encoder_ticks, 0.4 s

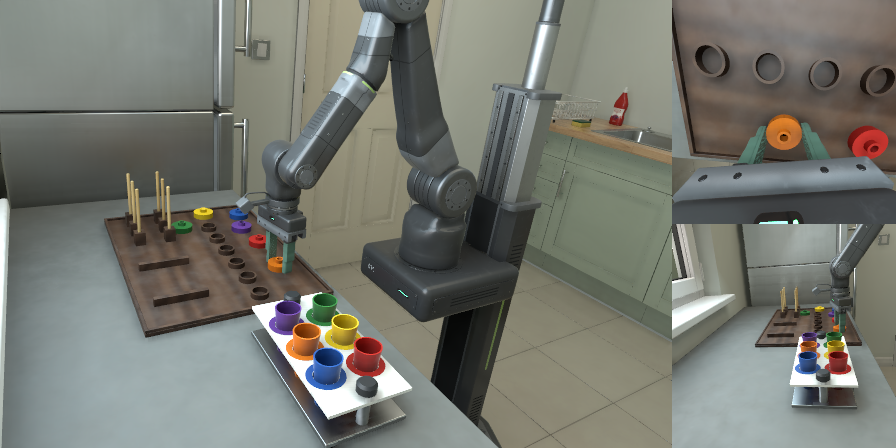R joints 0 34 111 0 35 -12, 423 -68 22, 0 0 -100, 20 -98 0, 47. Torso joints 455. Base. Camera 836 800 523, -49 -78 -39, -86 50 9
2053,2435,3313,2050,2444,1909,47,455,0,0,2048

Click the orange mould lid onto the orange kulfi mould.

2039,2379,3298,2048,2515,1915,37,455,0,0,2048
